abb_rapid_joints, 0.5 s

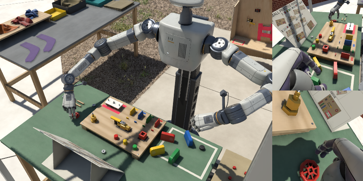R joints 49 54 -57 53 104 -51 -59, 618 -456 874, 0 0 -100, 78 63 0, 72, tips 15 4 124, 24 91 125, 6 91 125, -10 40 66, -21 39 59. L joints 62 73 -59 95 124 -74 -24, 470 301 1100, -38 -32 -87, -65 76 0, 14, tips 15 -26 125, 15 -67 126, 7 -43 74, -10 -40 66, -21 -39 59. Torso joints 788. Base. Camera 1294 532 2013, -61 -44 -65, -57 82 -3
T_ROB_R: MoveAbsJ [49.4,53.6,-57.5,53.5,104.5,-51.2,-58.5], vmax, fine, tool0;
T_ROB_R: g_MoveTo 72.5;
T_ROB_R: Set_thumb [14.9,3.7,124.2];
T_ROB_R: Set_index [23.9,91.2,125.3];
T_ROB_R: Set_middle [6.2,91.2,125.2];
T_ROB_R: Set_ring [-10.3,40.1,65.7];
T_ROB_R: Set_little [-20.9,39.1,59.1];
T_ROB_L: MoveAbsJ [61.6,72.5,-59.3,95.4,124.0,-73.7,-23.9], vmax, fine, tool0;
T_ROB_L: g_MoveTo 13.6;
T_ROB_L: Set_thumb [15.2,-26.5,124.8];
T_ROB_L: Set_index [15.2,-66.9,125.5];
T_ROB_L: Set_middle [6.5,-43.3,73.9];
T_ROB_L: Set_ring [-10.3,-40.0,65.9];
T_ROB_L: Set_little [-21.2,-39.1,59.4];
Set_torso [788.5];
Set_base [0.0,0.0,0.0];

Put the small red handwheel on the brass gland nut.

T_ROB_R: MoveAbsJ [48.2,51.0,-56.6,49.1,105.1,-50.9,-61.9], vmax, fine, tool0;
T_ROB_R: g_MoveTo 66.8;
T_ROB_R: Set_thumb [15.2,5.6,124.2];
T_ROB_R: Set_index [23.9,87.9,125.3];
T_ROB_R: Set_middle [6.2,87.2,125.2];
T_ROB_R: Set_ring [-10.0,40.2,65.7];
T_ROB_R: Set_little [-21.2,39.1,59.9];
T_ROB_L: MoveAbsJ [61.6,72.4,-59.3,95.3,123.9,-73.8,-23.9], vmax, fine, tool0;
T_ROB_L: g_MoveTo 13.5;
T_ROB_L: Set_thumb [15.0,-26.3,124.7];
T_ROB_L: Set_index [15.1,-66.8,125.5];
T_ROB_L: Set_middle [5.7,-43.5,73.5];
T_ROB_L: Set_ring [-10.4,-39.9,65.9];
T_ROB_L: Set_little [-21.5,-39.1,59.5];
